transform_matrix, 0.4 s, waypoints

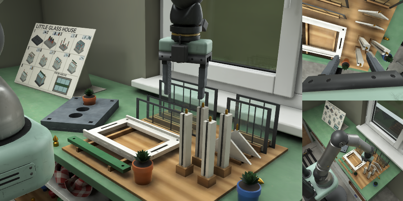R 462 -91 976, 0 0 -100, 34 -94 0, 72. Camera -117 -582 1209, 66 68 -32, 72 -69 0
matrix: 0.940 0.341 0.003 0.462 0.341 -0.940 0.004 -0.091 0.004 -0.003 -1.000 0.976; gripper: 0.072

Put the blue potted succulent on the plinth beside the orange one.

matrix: 0.940 0.342 -0.001 0.443 0.342 -0.940 -0.001 -0.250 -0.001 0.000 -1.000 0.976; gripper: 0.071
